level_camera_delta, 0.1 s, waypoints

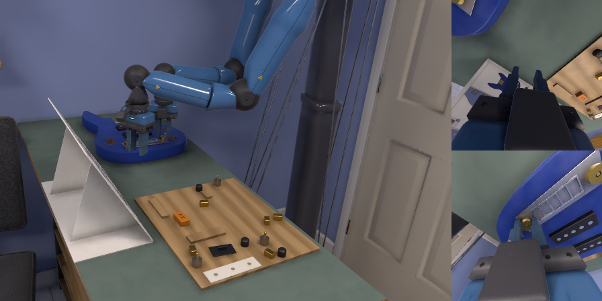R -181 581 1449, 0 100 0, -100 0 -1, 22. L -230 543 1223, 0 100 0, 86 0 -51, 34. Base. Camera 652, 3 40 92, 100 -7 0

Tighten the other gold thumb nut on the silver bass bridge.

R501500500500532500487 L500499500500502500500 B500501500
